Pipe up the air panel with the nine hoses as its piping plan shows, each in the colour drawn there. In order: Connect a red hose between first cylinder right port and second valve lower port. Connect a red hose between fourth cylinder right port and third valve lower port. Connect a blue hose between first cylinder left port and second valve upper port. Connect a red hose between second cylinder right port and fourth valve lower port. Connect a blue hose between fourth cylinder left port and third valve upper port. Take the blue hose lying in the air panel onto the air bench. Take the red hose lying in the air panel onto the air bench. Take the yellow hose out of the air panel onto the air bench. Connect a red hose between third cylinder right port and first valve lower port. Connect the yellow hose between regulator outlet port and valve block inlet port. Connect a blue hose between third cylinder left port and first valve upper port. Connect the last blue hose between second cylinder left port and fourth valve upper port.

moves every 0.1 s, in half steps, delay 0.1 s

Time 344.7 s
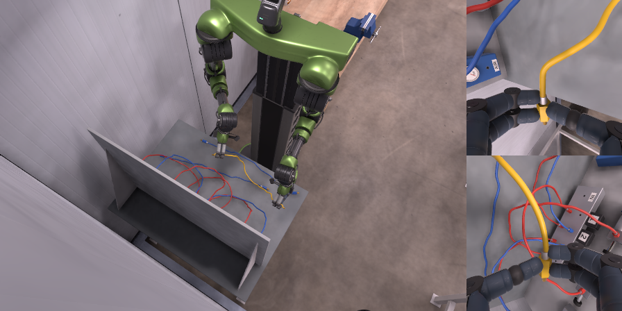C565 R469904434480575437514439422005t500490626i512511631m488511631e464869537 L543932379476579443559558556005t500511625i512488630m488489630e582868478

R555482381488464499500 L474494457490550507500
R552494379491462500500 L473498453491550504500
R549506378494462501500 L472502452493550504500
R543522379498462501500t500513492i500487491m500486491 L468504449495550503500
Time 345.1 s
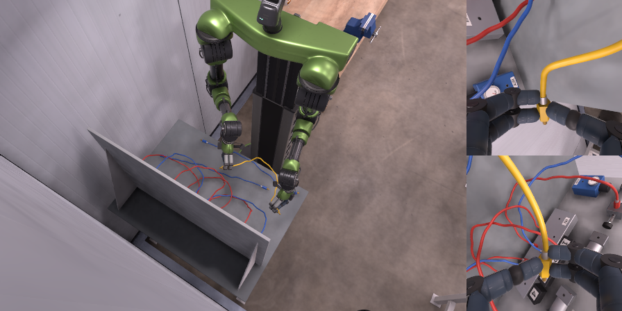C565 R478900415493571430528434430005t500490626i512511631m488511631e467874522 L538931372458575448569563535005t500510625i512488630m488489630e576870476

R539536380501462502500t500515490i500485490m500484490 L467506447494550501500
R533552386504462503500t500516488i500483489m500483489 L467510447496550500500
R527564391506460504500t500517487i500483488m500482488 L468512444495550498500
R519578399510462506500 L468514444496550496500
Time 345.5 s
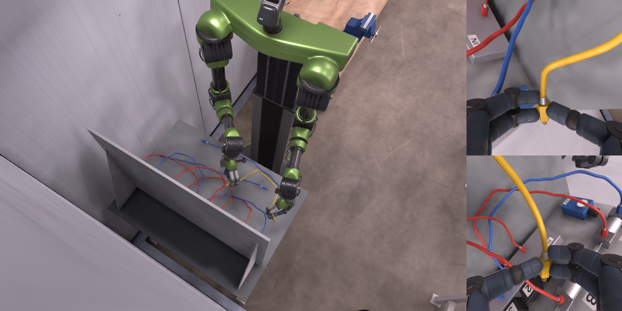C565 R486907393509572431545435439004t500490625i512511631m488512631e472876501 L532932363443573462576565510005t500510625i512488630m488489630e571874464

R510588408513462509500t500517488 L468516444495550494500t500487493i500512493m500513493
R504598418516462514500 L467518447493550490500
R495602427517464516500 L468520449492550488500
R488600439519466520500 L469522451491548487500t500485490i500515491m500516491
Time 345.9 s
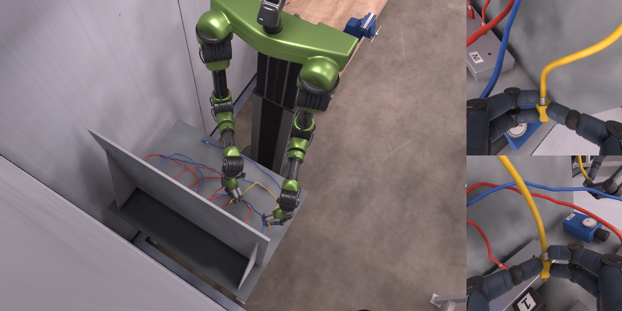C565 R488919380518576438558441444004t500490625i512511631m488512631e474875489 L527935355437574475577562490005t500510626i512488630m488488630e568875455

R482596451520468523500 L470524452491548487500t500484488i500517489m500517489
R478586460522470527500 L472526456489546483500t500483487m500518488
R474574466521472530500 L473526460487546482500
R473556473519476529500 L477524467487542482500t500485489i500516490m500517490
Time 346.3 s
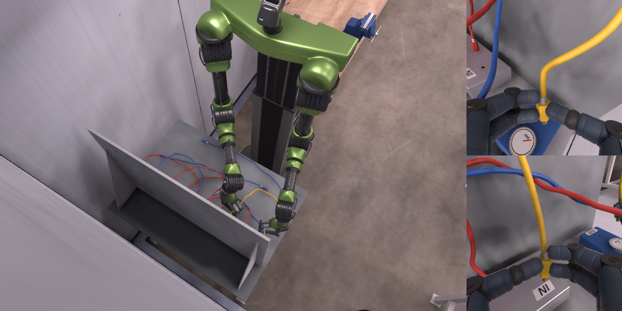C565 R486935370519585450574455451004t500490625i512511631m488512631e476872475 L522939347438577488576556466004t500510626i512488630m488488631e566876443

R476540478516480528500 L480522474486536485500t500485490i500515491m500516490
R480524486511486523500 L487518482488528488500t500488493i500513493m500514493
R484514490510490520500 L490512489488522490500i500512493
Rt500514491i500485491m500484491 L496506496
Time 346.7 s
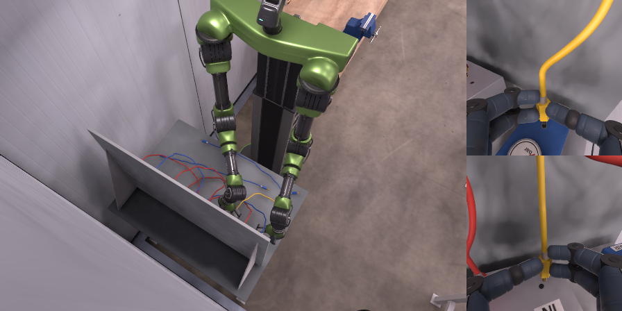C565 R482943366511591461586471457004t500490625i512511631m488512631e478868464 L519943342443582495571546447004t500510626i512488631m488488631e563876437

R495500498503496505500t500512493i500488492m500487492 Li500513492m500513492
hold
L498498501
hold
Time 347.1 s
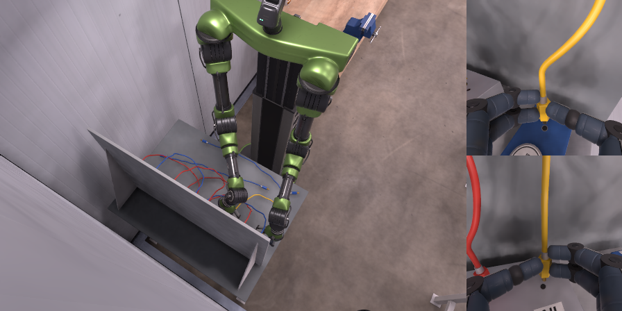C565 R480944365508593463588477459005t500490626i512511631m488511631e479867461 L519944341445583496569542441005t500510626i512488631m488489631e563876436

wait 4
L498498505
hold
hold
L499498503
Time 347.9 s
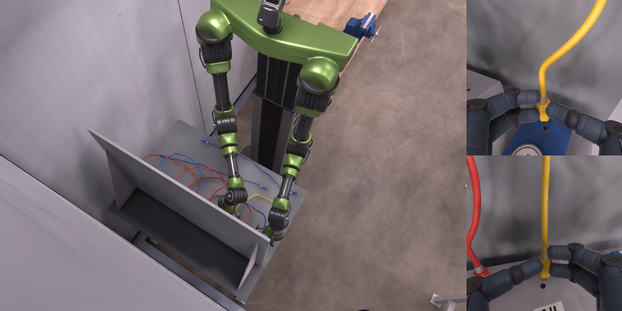C565 R480944365508593463588477459005t500490626i512512631m488511631e479867461 L518944342445583496569542441005t500510626i512488631m488489631e563876436

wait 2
R495498498498502501500 L498498496495500503500
R489498492 L495498494489498505500
R488498488 L493498490485498510500
R488496488498502501500 L492498488483496511500
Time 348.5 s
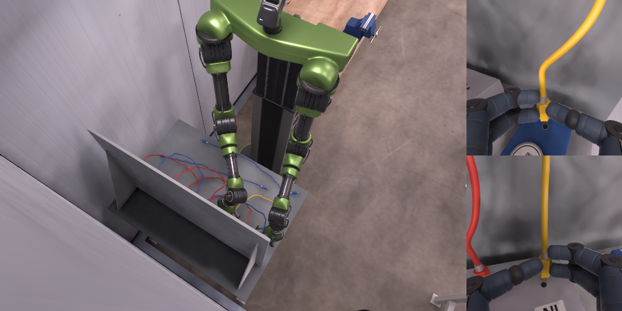C565 R480944364507593463588477459005t500490626i512512631m488511631e479866461 L518944341444582493569542440005t500510626i512488631m488489631e563876436

R490496489 L493498490
R491496491 L491498491
R491496491 L491496491496500502500
R492496493 L493496490
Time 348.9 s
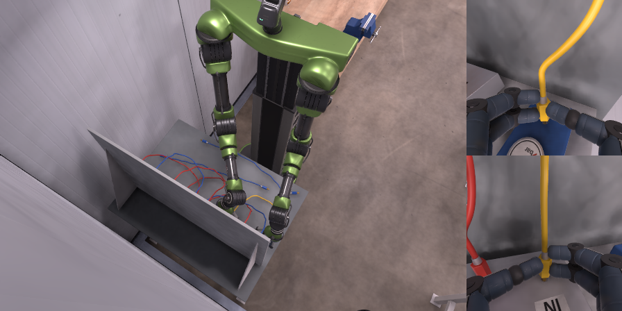C565 R478944362507592462588477458005t500490626i512512631m488511631e478865459 L517944338441579487568541439005t500510626i512488631m488489631e564876438

R493496495t500513492i500487491m500486491 L496496491
Rt500515490i500485490m500484490 L495494489t500487491m500514491
Rt500516488i500483489m500482488 Lt500485490i500515490m500516490
Rt500517488 L493494490t500483488i500517489m500518489
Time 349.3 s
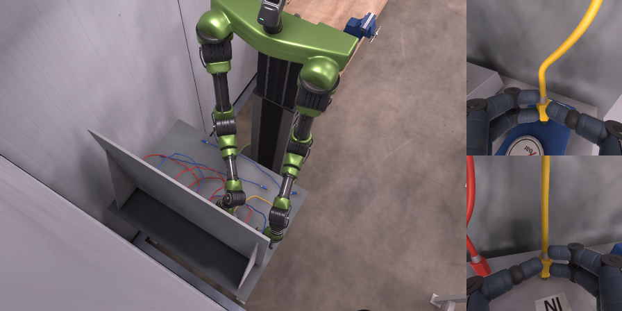C565 R478944362507592463588477458005t500490626i512511631m488512631e478865458 L516944338440579487567541438004t500510626i512488631m488488631e563876437

Lt500482487i500518488m500518488
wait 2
R492494493 L496496497
R489494487 L499498503
R488492484 L503498510
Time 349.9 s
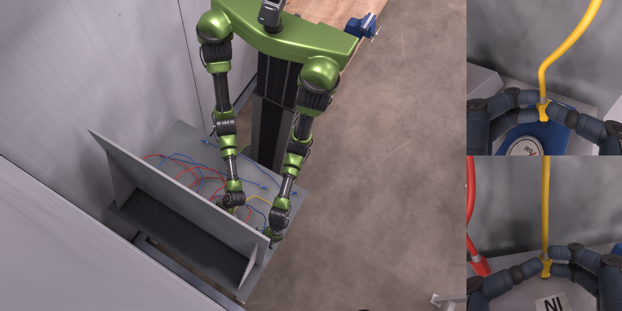C565 R477944362507593463588477458004t500490626i512511631m488512631e478865457 L516944338440579487568541438004t500510626i512488631m488488631e563876436

R484492481 L506498517
R483490479 L509498522t500484488i500517489m500517489
R480488474 L511498522t500487491i500514491m500515491
R480488472 Lt500488493i500513493m500514492
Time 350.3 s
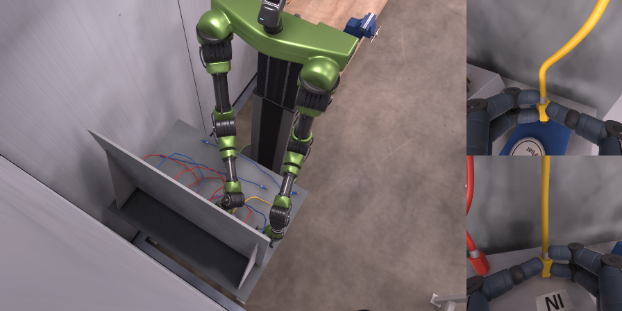C565 R476944360507593463588477458004t500491626i512512630m488512632e478864456 L517944340440579487567540438004t500510626i512488631m488489631e564876438

R482490478
R482490478 Li500513492
R485490478
R490492489 L496502500
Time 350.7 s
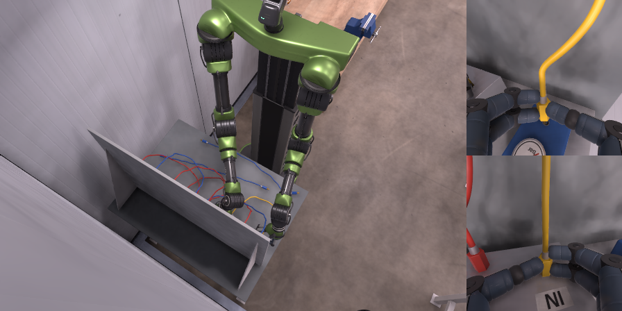C565 R476944359507593464588477458004t500491626i512512630m488512632e478863454 L519943341440579487567541438004t500510626i512488631m488489631e565876440

R497494499
R502496504
R504498507
hold
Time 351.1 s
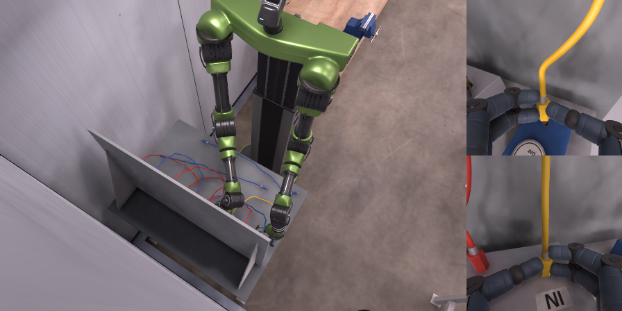C565 R476944360507592463588477458004t500491626i512512630m488512632e478864456 L518944340440579487568541438004t500510626i512488631m488489631e564876440

hold
hold
Rt500514490i500485491m500483489
Rt500514491m500484489
Rt500515489i500484490m500483488
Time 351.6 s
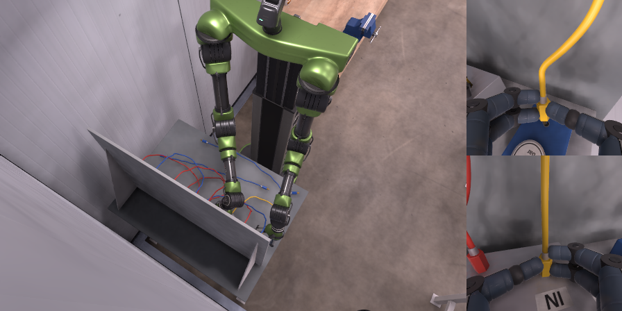C565 R476944360507592462588477458004t500490626i512512631m488512632e478864456 L518944341440579487568541438004t500510626i512488631m488489631e564876440

Rt500516489i500483490m500482488 L499498503
R500498504t500510493i500489493m500488491 L497498499503494501500
R499498503t500499500i500500497m500499496 L495500494504490500500
Rt500490504i500507500m500507499 L493500490504490500500
R500496504t500488504i500509500m500508499 L492498488
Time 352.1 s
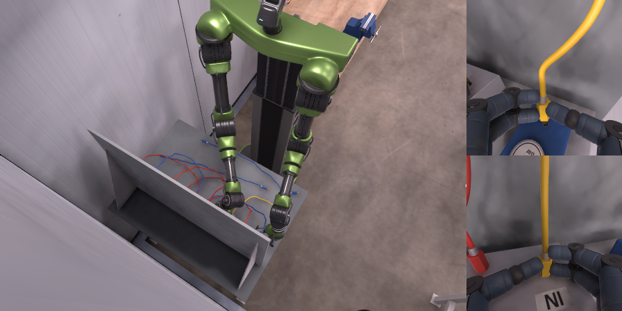C565 R476944360507592462588477458005t500490626i512512630m488512631e478864456 L518944340440579486569541440004t500510626i512488631m488489631e564876440

R502492508t500488504i500508501m500508500 L493498490
R501486511t500494501i500504500m500504500 L493496490
R502474517t500499500i500501500 L494496492
R500464522 L496494491
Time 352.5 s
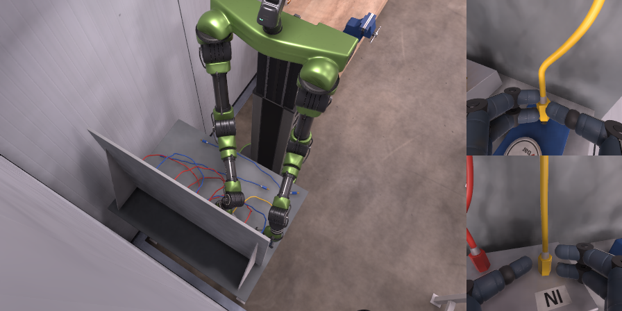C565 R476943360506592462588477458026t500478630i512521631m488520630e478864457 L517944338441579486570542443004t500510626i512488631m488489631e563876437

R502470521 L496494493t500487491i500514491m500515491
R500482513t500501500 Lt500485490i500516490m500516490
Lt500483488i500517489m500518489
Lt500482487i500518488m500519488
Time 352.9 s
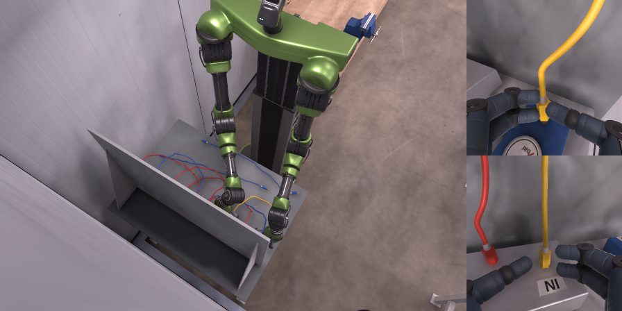C565 R477938363506592462588477458025t500478630i512521630m488520630e477866461 L516944338441580486570542443004t500510626i512488631m488489631e563876436

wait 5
R500498500
hold
hold
L497494499
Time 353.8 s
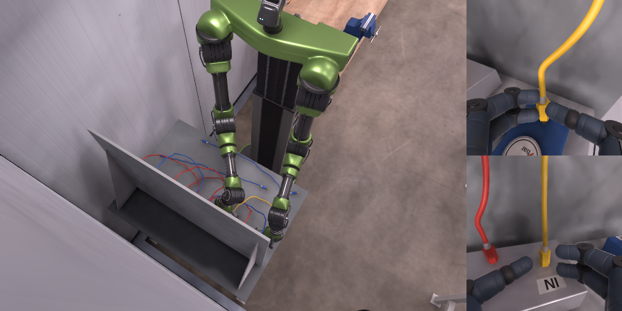C565 R477938363507592462588477458025t500479630i512521630m488520630e477866461 L516944338441580486570542443004t500510626i512488631m488488631e563876436

R498500501 L503494505
L506496513
L510496520
L512498523t500485490i500516490m500516490
L511498522t500488493i500513492m500514492
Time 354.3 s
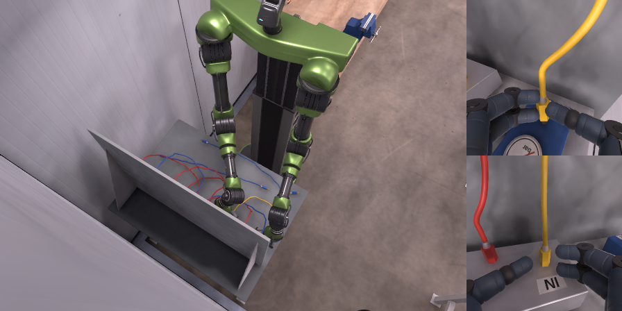C565 R476938362507592462588477458025t500479630i512521630m488520630e477866461 L517944338441579486570542443004t500510626i512488631m488488631e564876438

hold
hold
hold
hold
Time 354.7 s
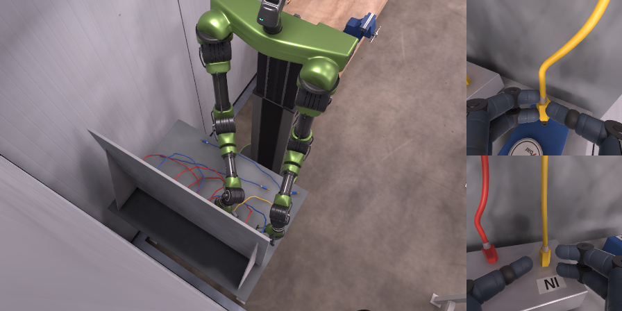C565 R477938363506592462588477458025t500479630i512521630m488520630e477866461 L518944341441579486570542443004t500510626i512488631m488489631e564876440

hold
L500498504
hold
hold
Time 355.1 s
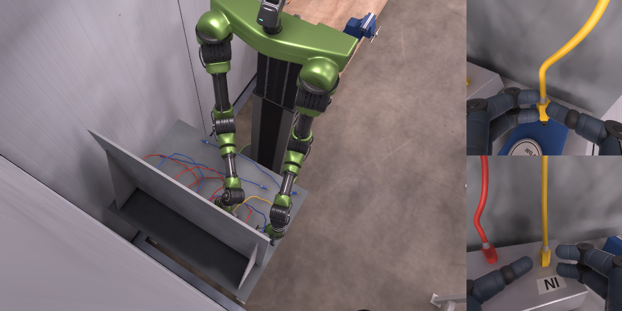C565 R476938363507592462588477458025t500479630i512521630m488520630e477866461 L518944341441579486570542443004t500510626i512488631m488489631e565876440

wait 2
R499498503
hold
L497500499498502501500
L492502497498506501500
L489502492496508502500
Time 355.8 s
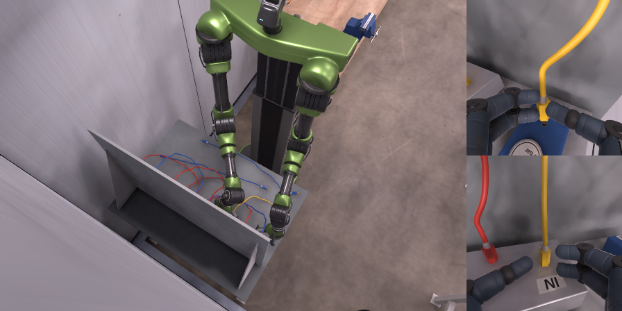C565 R476938363507592462588477458025t500479630i512521630m488520630e477866461 L518944341441579486570542443004t500510626i512488631m488489631e565876440

L488500490
L490498489
L491498491
L494496492499500498500
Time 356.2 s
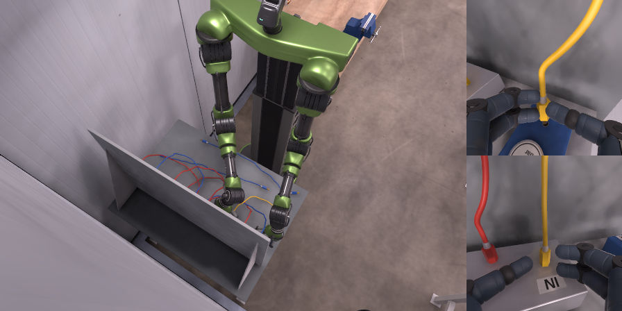C565 R476938363507592462588477458025t500479630i512521630m488520630e477866461 L517944339440579487568542440004t500510626i512488631m488489631e564876438

L494494492
L496494493
hold
Lt500485490i500515490m500516490
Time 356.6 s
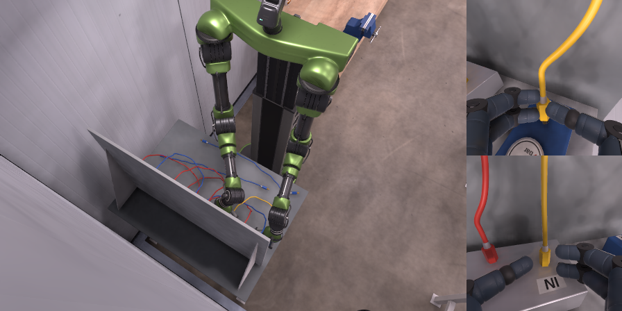C565 R476938363507592462588477458025t500479630i512521630m488520630e477866461 L516944338440579487568541440004t500510626i512488631m488489631e563876437

Lt500484488i500517489m500517489
Lt500482487i500518488m500519488
hold
hold
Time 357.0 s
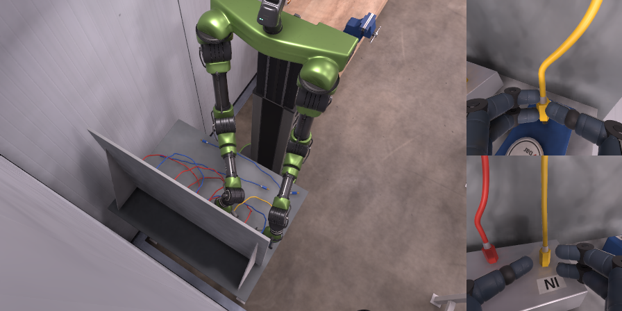C565 R476938363507592462588477458025t500479630i512521630m488520630e477866461 L516944338440579487568541440004t500510626i512488631m488488631e563876437

L497490490
L497486484
L494484478
L489484474
L486484467
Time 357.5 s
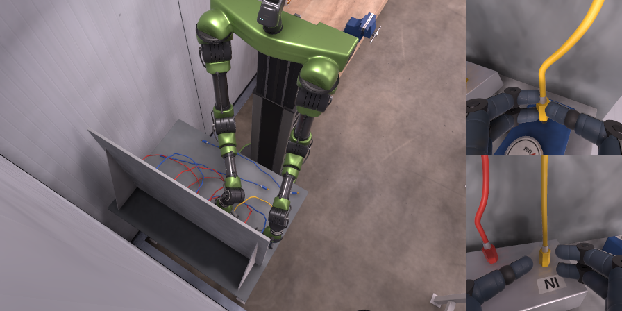C565 R477938363506592462588477458025t500479630i512521630m488520630e477866461 L516944338441580488568541440004t500509626i512488631m488488632e563876436

L481484461
L480484459
L479484457
hold
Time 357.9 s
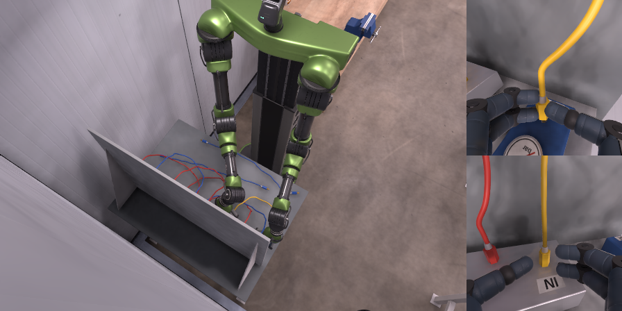C565 R477938364506592462588477458025t500479630i512521630m488520630e478866461 L516944337441580488568541440004t500509626i512488631m488488632e563876434

L480484459
L485486469
L493488481
L494488487
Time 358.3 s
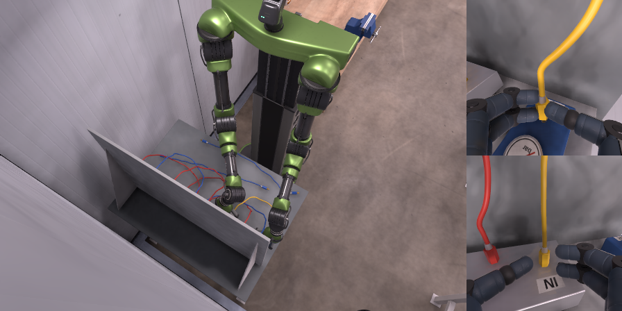C565 R477937364506592462588477458025t500479630i512521630m488520630e478866461 L516944337441580488568541440004t500509625i512487630m488488632e563876434

L495490489
L495490489
hold
hold
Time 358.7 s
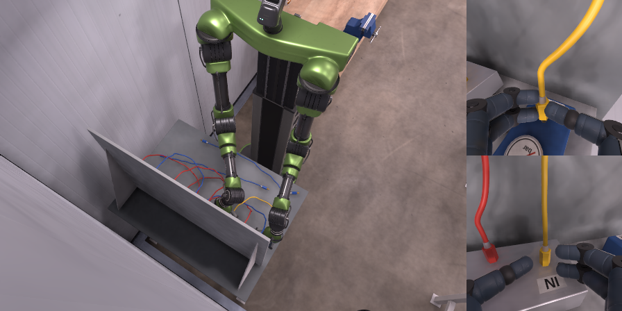C565 R476938363506592462588477458025t500479630i512521630m488520630e477866461 L516944338441580487568541440004t500509626i512488630m488488632e563876436

hold
hold
L493488486
L493486481
L490484476
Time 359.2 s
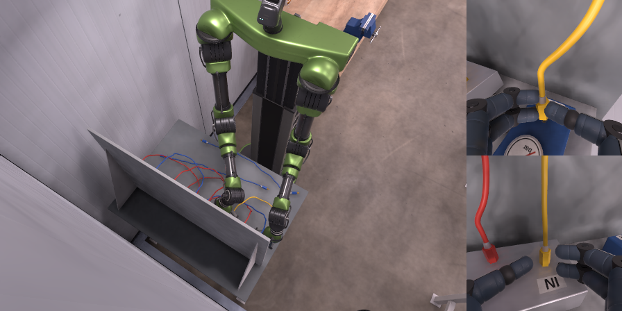C565 R476938363506592462588477458025t500479630i512521630m488520630e477866461 L516944338441580487568541440004t500509626i512488630m488488632e563876436

L486482467
L482482460
L479482457
L479482457
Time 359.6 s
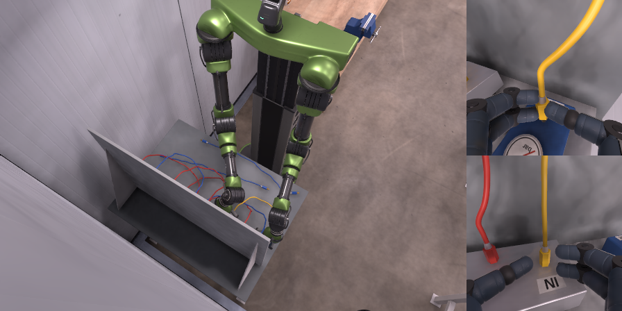C565 R477938363506592462588477458025t500479630i512521630m488520630e477866461 L517944337441580488568541440004t500509626i512487630m488488632e563876435

L479484457
L480484459
L486486471
L491490482
